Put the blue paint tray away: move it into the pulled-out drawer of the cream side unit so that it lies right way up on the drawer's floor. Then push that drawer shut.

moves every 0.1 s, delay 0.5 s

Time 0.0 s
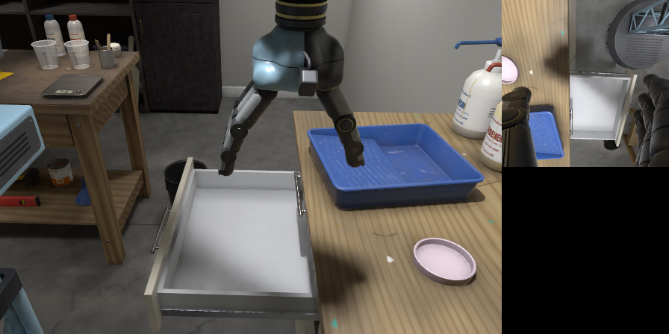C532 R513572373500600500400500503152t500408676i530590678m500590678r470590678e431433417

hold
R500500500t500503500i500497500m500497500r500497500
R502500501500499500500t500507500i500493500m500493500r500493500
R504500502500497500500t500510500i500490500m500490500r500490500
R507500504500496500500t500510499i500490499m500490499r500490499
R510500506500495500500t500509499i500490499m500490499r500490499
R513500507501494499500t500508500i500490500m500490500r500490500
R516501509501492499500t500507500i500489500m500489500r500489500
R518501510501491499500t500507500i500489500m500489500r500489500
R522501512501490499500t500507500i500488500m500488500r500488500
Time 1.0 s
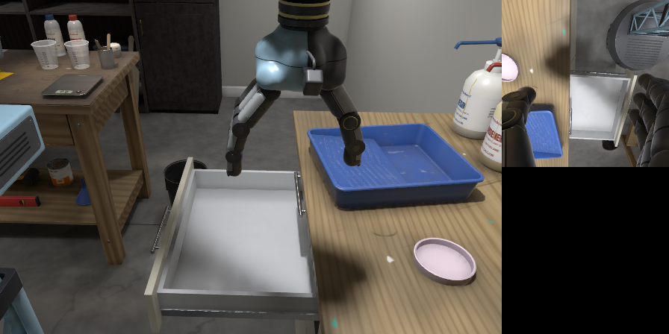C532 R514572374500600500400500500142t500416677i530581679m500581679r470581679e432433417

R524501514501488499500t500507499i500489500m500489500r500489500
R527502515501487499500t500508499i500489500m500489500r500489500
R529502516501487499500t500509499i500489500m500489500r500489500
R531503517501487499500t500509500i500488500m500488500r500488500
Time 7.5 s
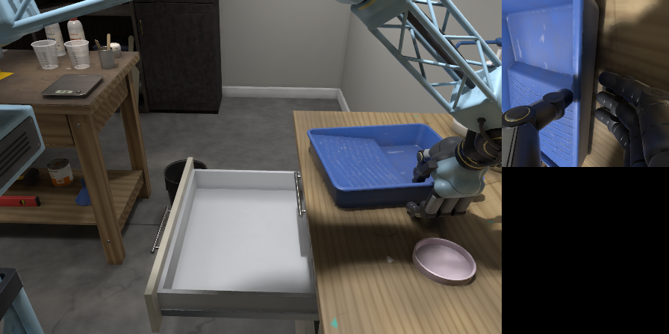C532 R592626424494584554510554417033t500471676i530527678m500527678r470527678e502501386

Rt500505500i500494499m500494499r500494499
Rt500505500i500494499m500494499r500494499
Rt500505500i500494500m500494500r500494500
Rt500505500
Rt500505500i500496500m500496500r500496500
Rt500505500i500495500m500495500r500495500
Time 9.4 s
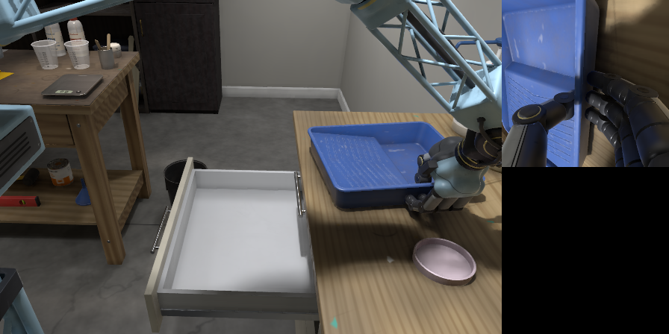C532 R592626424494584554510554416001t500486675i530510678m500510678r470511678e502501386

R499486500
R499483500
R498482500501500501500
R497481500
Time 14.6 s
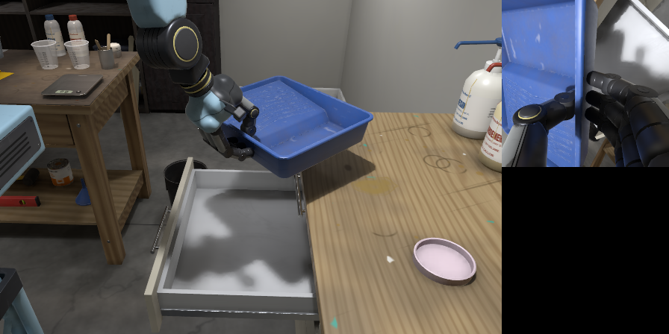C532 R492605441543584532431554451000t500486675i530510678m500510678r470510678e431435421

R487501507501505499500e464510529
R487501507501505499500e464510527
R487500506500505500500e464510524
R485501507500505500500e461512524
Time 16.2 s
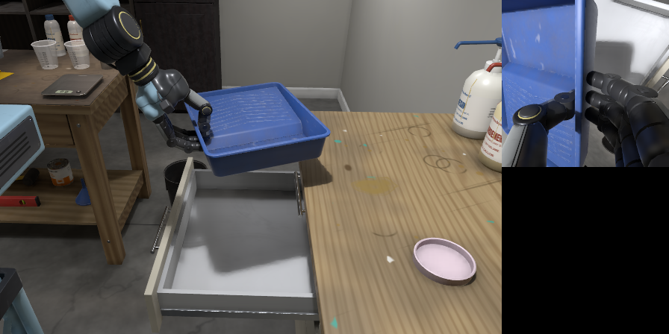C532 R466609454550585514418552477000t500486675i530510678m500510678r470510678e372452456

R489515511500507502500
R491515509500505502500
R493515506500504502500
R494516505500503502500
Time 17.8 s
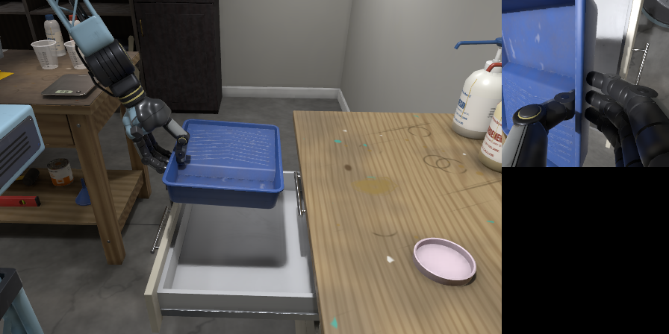C532 R450634467543590499410543503000t500486675i530509678m500510678r470510678e364470470

R502509501500500501500
R502508500
R501507499
R500505500500500500500
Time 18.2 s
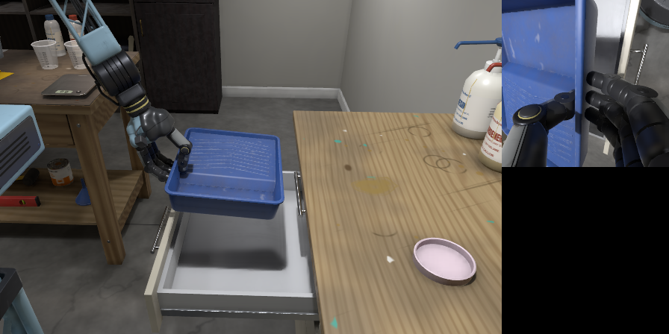C532 R450641467540592499408540503000t500486675i530509678m500510678r470510678e367476473

R501503501
hold
R500500500
hold
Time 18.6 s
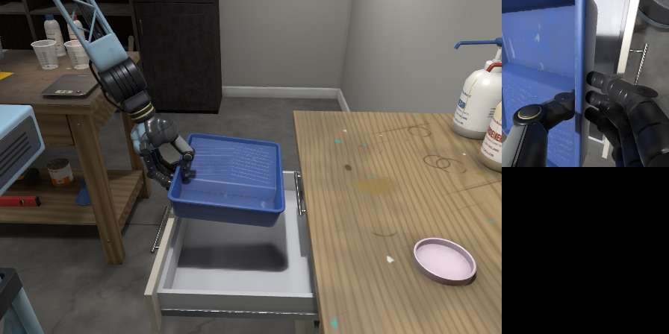C532 R451646467538593499408538503000t500486675i530509678m500510678r470510678e370480476

hold
R500500500
R500501500
R500502500
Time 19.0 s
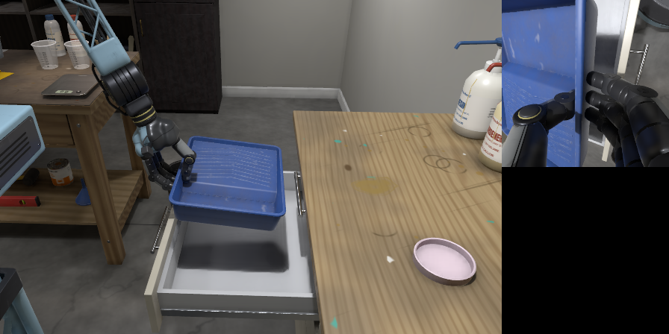C532 R452647467537593499407537503000t500486675i530509678m500510678r470510678e372481477

R500504500
R500507500
R501510499
R502511499
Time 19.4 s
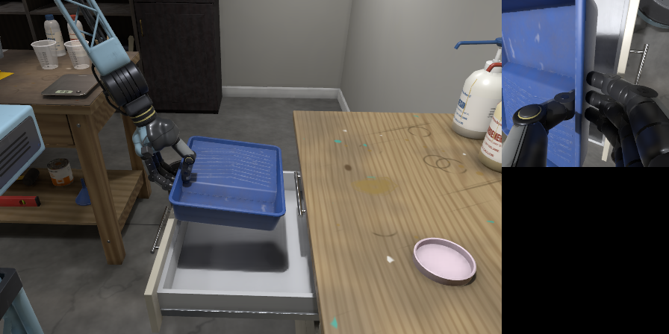C532 R451647467537593499407537503000t500486675i530509678m500510678r470510678e371481477

R502512500
R503514500
R504516500
R505517500501500500500
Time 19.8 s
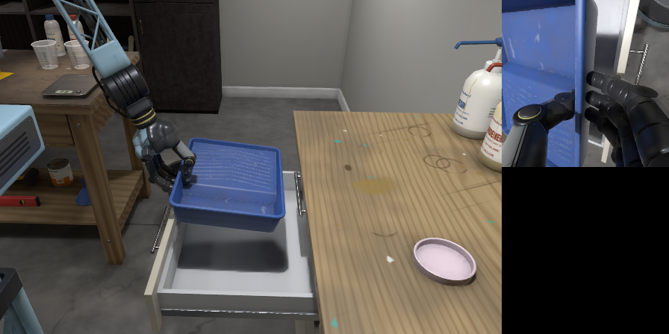C532 R452650467537593499407537503000t500486675i530509678m500510678r470510678e371485478

R505518499
R506518499500500500500
R508518500
R510518499
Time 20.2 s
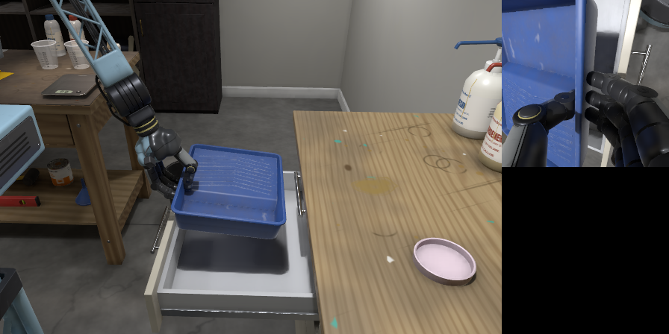C532 R453655467537593499407537503000t500486675i530509678m500510678r470510678e371492481

R510518499501500500500
R510518500
R512518500
R512517500
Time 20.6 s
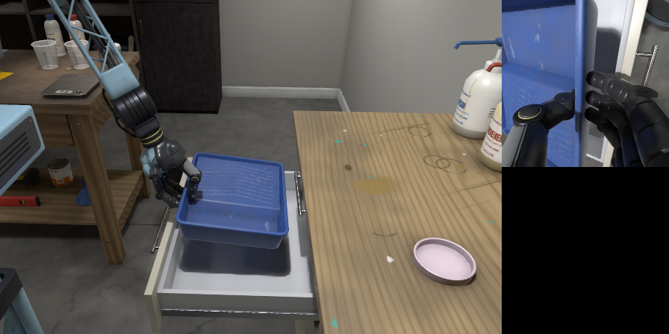C532 R455663467537593499407537503000t500486675i530509678m500510678r470510678e374500485

R512516499
R512515500
R512515499
R511514500
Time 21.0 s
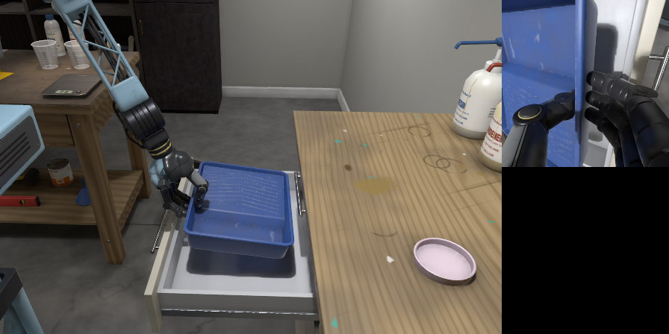C532 R460672467536593499407536503000t500486675i530509678m500510678r470510678e378509487

R510513499500500498500
R510512500500500496500
R509511500500500495500t500516493i500491496m500488494r500488494e485527502
R508510500501500495500e479527502
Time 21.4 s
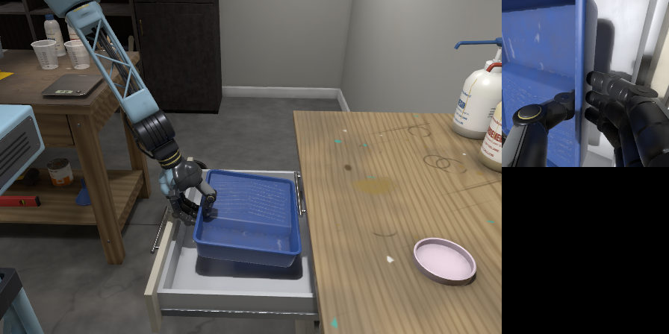C532 R464678466536593499407536503000t500486675i530509678m500510678r470510678e382515488

R508509500501499495500e474529501
R506509500500499495500e472532500
R505509499500500495500
R504508500500500496500e475526498
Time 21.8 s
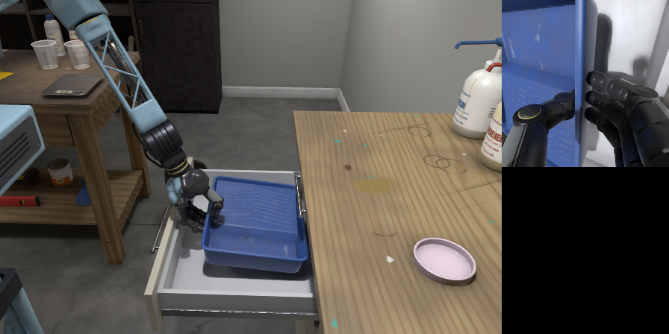C532 R469685466538592498408538503000t500486675i530509678m500510678r470510678e382525490

R504508499500500496500e478527497
R503507500500500496500e480523497
R503506500e486519497
R502507500500500498500e488517497
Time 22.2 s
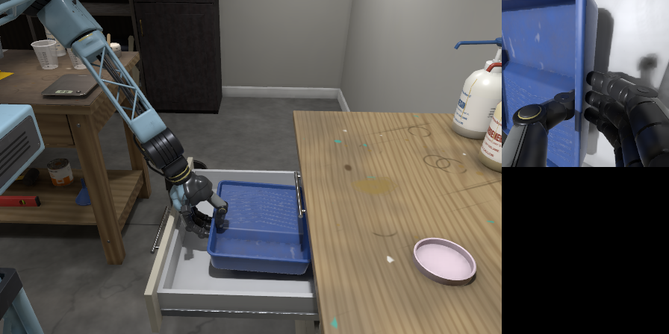C532 R472689466544590499410544502000t500486675i530509677m500509677r470509677e374536490

R502505500e490515497
R501505500e490515497
R500504500e491513497
R500503501e492509498
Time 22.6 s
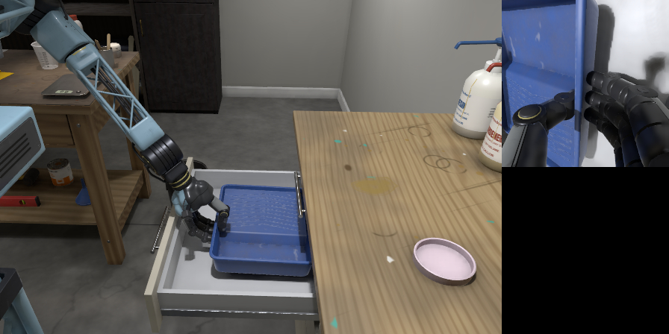C532 R474692466547588499412547502000t500486675i530509677m500509677r470509677e369543489

R500502500e493508498
Re494507498
hold
R500500500
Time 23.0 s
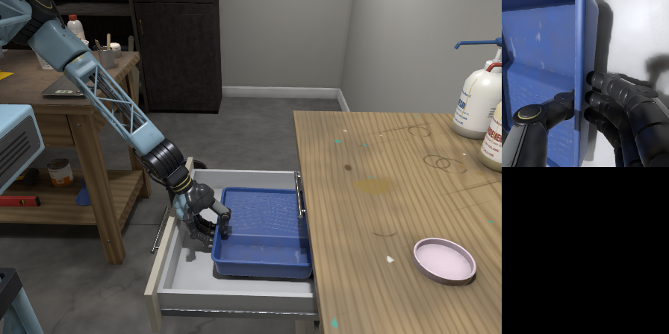C532 R475694466548588498412548502000t500486675i530509677m500509677r470509677e366549489

hold
Rt500517492m500489496r500490496
Rt500513494i500493497m500492496r500493497
Rt500505498i500498499m500497499r500497499
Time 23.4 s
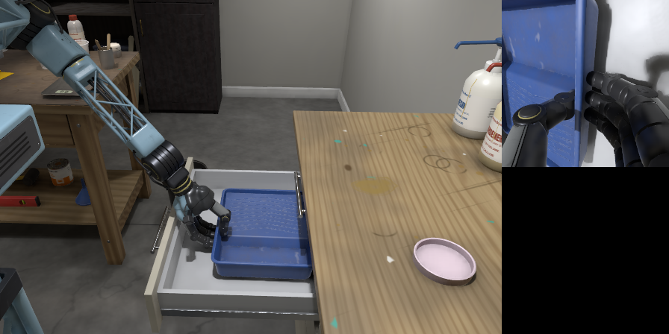C532 R475696466548588498412548502000t500486675i530509677m500509677r470509677e365551488

Rt500499500i500501500m500500499r500500499
Rm500501500r500501500
Rt500499500i500501500
Rm500501500r500501500
Rt500498500i500503500m500503500r500503500
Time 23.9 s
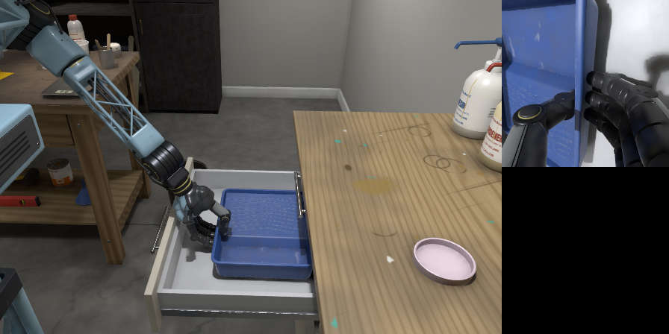C532 R475696466548588498412548502000t500486675i530509677m500509677r470509677e365551488

Rt500493499i500508500m500509500r500509500
Rt500489500i500511500m500512500r500512501
Rt500488500i500513500m500513501r500514501
Rt500490501i500511501m500511501r500511501
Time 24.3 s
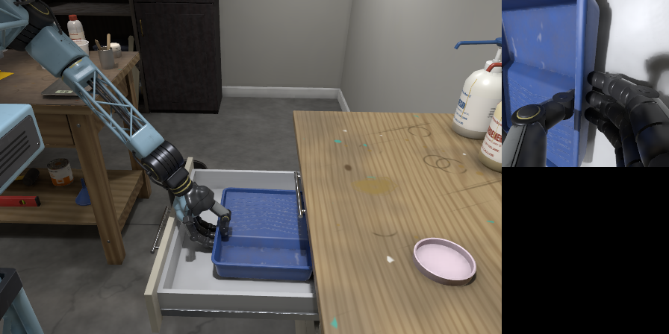C532 R475696466548587498413548502004t500484676i530511678m500511677r470510677e364551488

Rt500495500i500507500
hold
Rt500499500
hold
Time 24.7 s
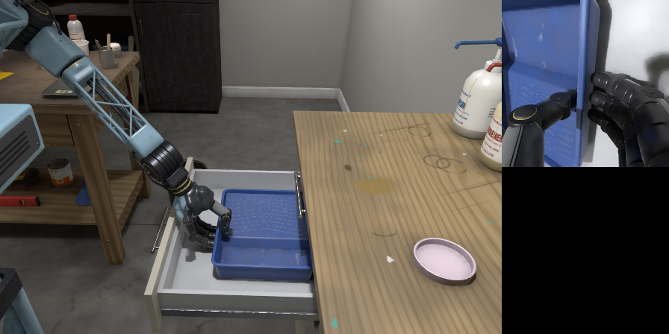C532 R475696466549587498413549502016t500478675i530518678m500518677r470517677e364552488

hold
R499498500
R498494500
R497489500
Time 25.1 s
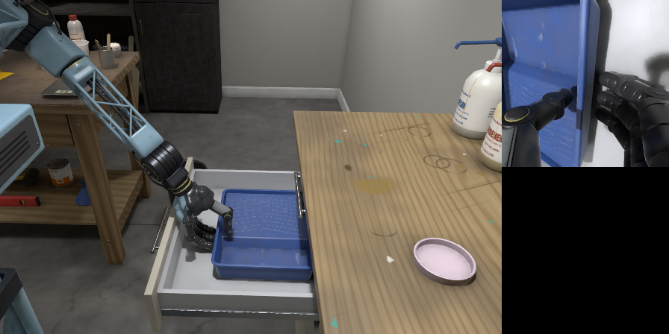C532 R475696466549587498413549502035t500470676i530528678m500528678r470528678e364552488

R496485500
R494481500
R493477501
R492475500
R491475501
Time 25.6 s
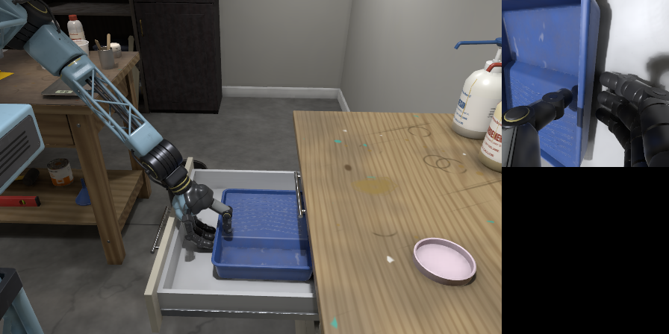C532 R474694466549587499413549503036t500470676i530528678m500528678r470528678e363551488

R490475501
R488475501
R485477503500500499500
R483480503500500498500
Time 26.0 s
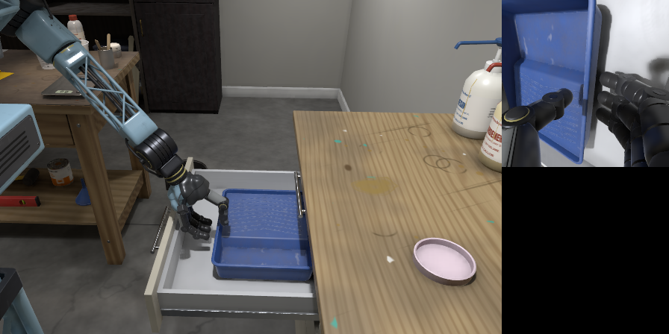C532 R471684466549587499413549502036t500470676i530528678m500529678r470528678e360540488

R481483503500500498500
R480486503500500498500
R479489503499500498500
R478492504499501498500
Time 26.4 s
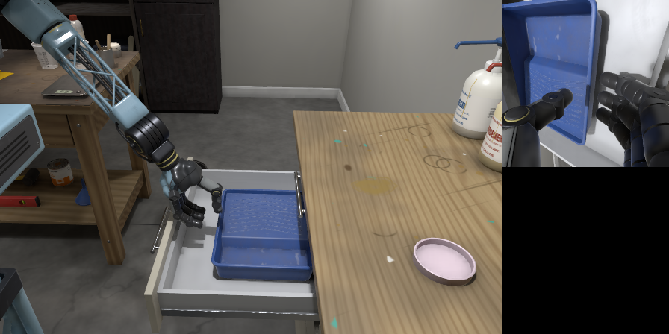C532 R467675467549587499413549503036t500470676i530528678m500528678r470528678e357531487

R480495504
R483497503500500499500
R488498502
R492499501
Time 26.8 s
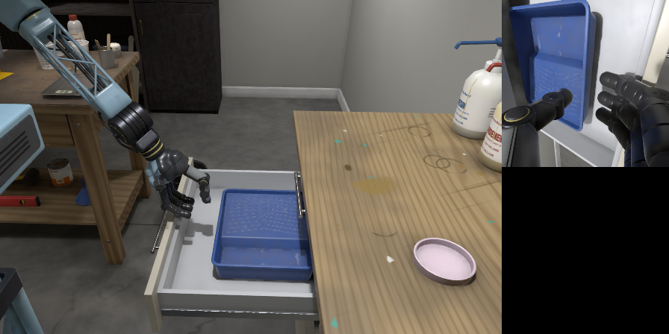C532 R458667469552586499414552502036t500470676i530528678m500529678r470528678e346522484

R496500501
R499500500
hold
hold
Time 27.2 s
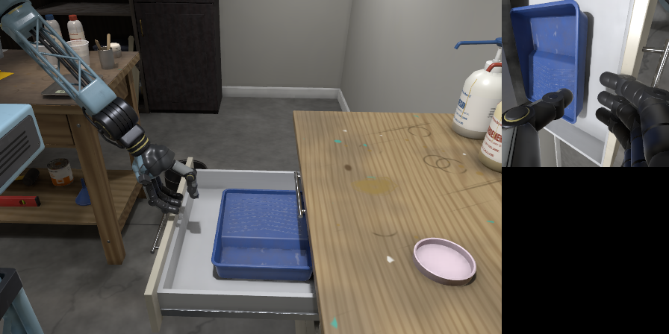C532 R450665470553585499415553502036t500470676i530528678m500529678r470528678e339519481

R496500500t500502500i500499500m500498500r500498500
R490500501t500505500i500496500m500495500r500495500
R482500502m500495500r500495500
R476501503500500499500t500505500i500496500m500495500r500495500
R471503504t500505500i500496500m500494500r500495500
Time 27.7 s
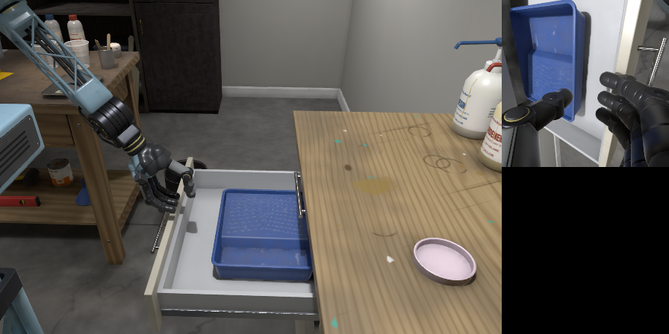C532 R449665470553585498415553502036t500470676i530528678m500529678r470528678e338518481

R467505504500500499500t500505500i500496500m500495500r500495500
R467509504500500499500t500505500i500496500m500494500r500495500
R467513504500500499500t500505500i500496500m500494500r500495500
R469518504500500499500t500505500i500496500m500494500r500495500
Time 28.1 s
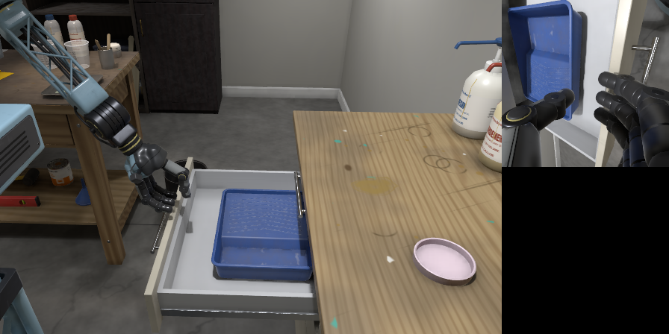C532 R445665471553585498415553502029t500473676i530526678m500525678r470525678e336517479

R472522504500500499500t500505500i500496500m500494500r500495500
R477526503500500499500t500505500i500496500m500494500r500495500
R481529502500500499500t500505500i500496500m500494500r500495500
R486531502500500499500t500505500i500496500m500495500r500494500
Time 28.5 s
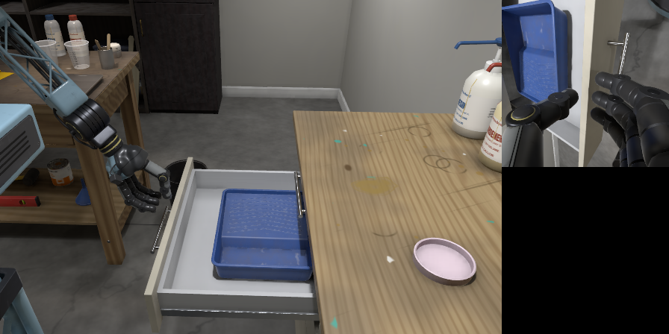C532 R432668472554584499416554503018t500478676i530521678m500519678r470519678e325517474

R490532501500500499500t500505500i500496500r500495500
R494531501500500499500t500505500i500495500r500496500
R497528501500500499500i500495500m500498499
R501524500500500499500i500495500
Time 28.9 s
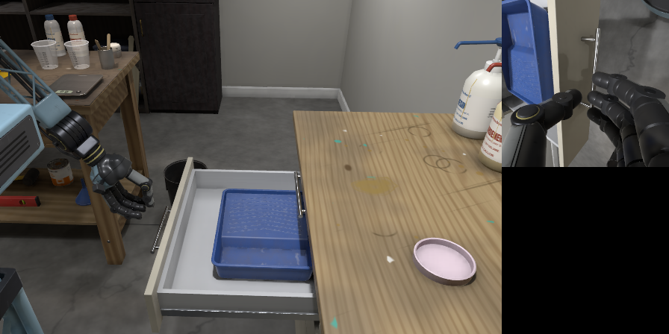C532 R420677474556583499417556503005t500484676i530517678m500512678r470513678e317524470

R504521500500499499500t500502499i500500499m500497499
R505517501500499499500t500504498i500500499m500496498r500498499
R506512500500500499500
R507507500
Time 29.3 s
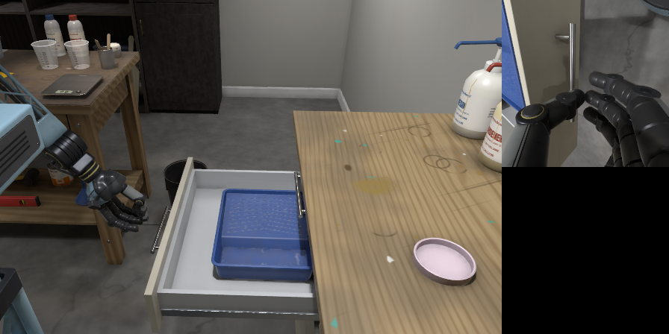C532 R416690475558582498418558503000t500488676i530512678m500509679r470508678e313536469

R507504499
R505502500
R503501501
R501500501500500499500
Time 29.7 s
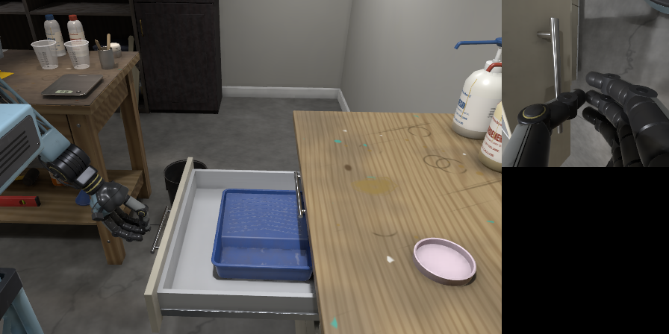C532 R417700475559580498420559502000t500490676i530509677m500509679r470506678e313548468

R500500500m500496499
hold
Rt500503499
hold
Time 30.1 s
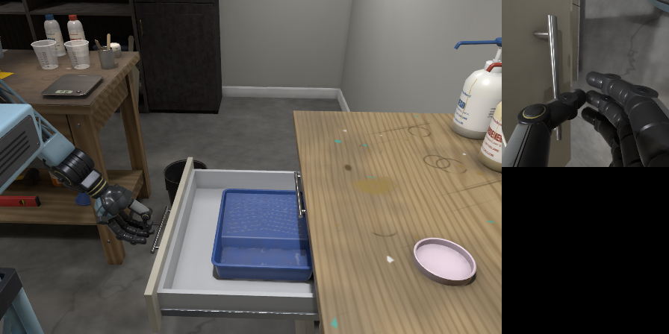C532 R420701475560580498420560502000t500490676i530509677m500509679r470505678e314550469

R501500500
R502500500
R504500500
R505500499t500502499m500497499
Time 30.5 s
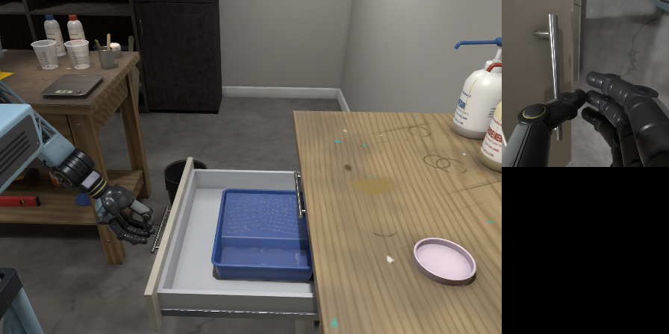C532 R420701475560580498420560502000t500490676i530509677m500510679r470505678e314550468

R507500499
R509500500
R512500500
R513500500
